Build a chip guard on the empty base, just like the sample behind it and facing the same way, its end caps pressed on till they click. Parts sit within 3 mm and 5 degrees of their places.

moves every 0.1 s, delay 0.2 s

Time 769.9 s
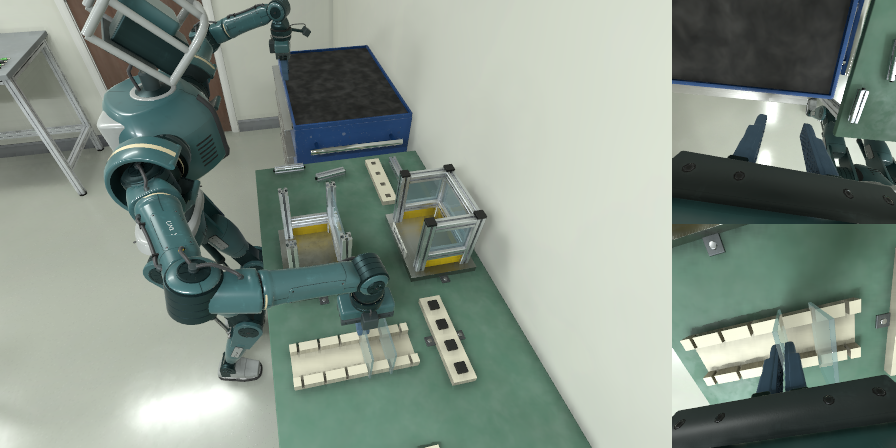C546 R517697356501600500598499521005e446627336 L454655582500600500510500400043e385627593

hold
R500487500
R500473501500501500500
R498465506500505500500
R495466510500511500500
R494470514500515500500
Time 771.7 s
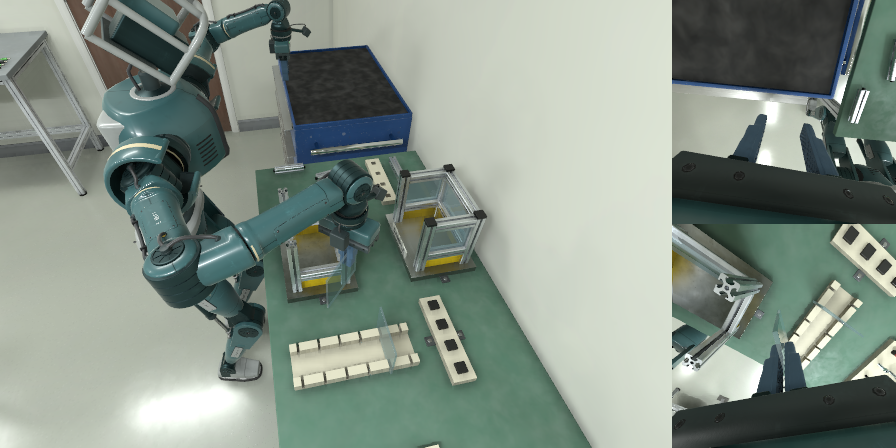C546 R507657377501600500584499446005e444615336 L454655582500600500510500400043e385627593

R492480517500518500500
R492485517500518500500
R492490517500518500500
R492495517500518500500
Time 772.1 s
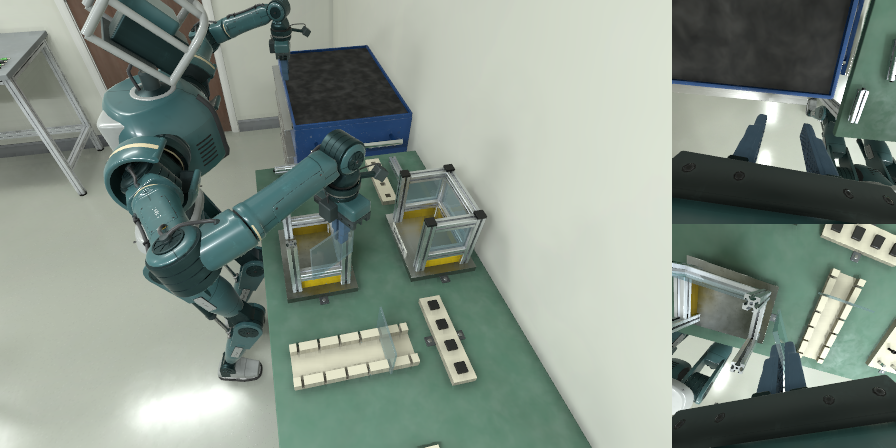C546 R503648385501600500566499425005e446611338 L454655582500600500510500400043e385627593

R492498517500519500500
R492499517501518500500
R492500516501517500500e502493504
R494500513500514500500
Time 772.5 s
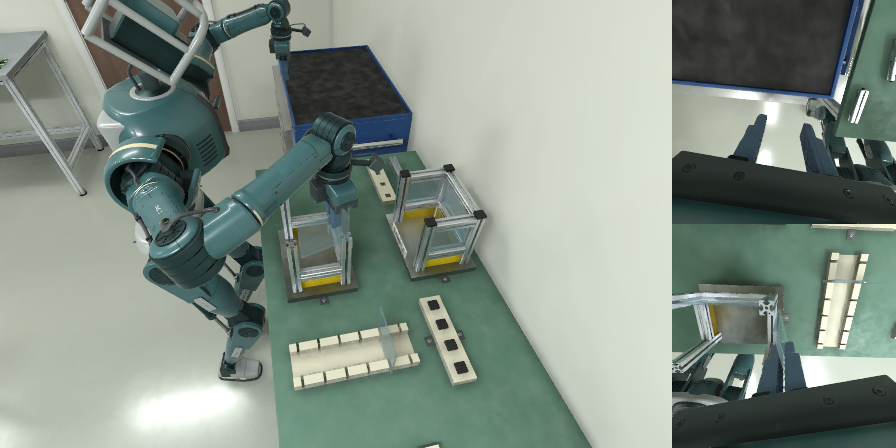C546 R499645392501600500542499409005e448608340 L454655582500600500510500400043e385627593

R496500510500510500500
R498500505500505500500
R499500501
hold
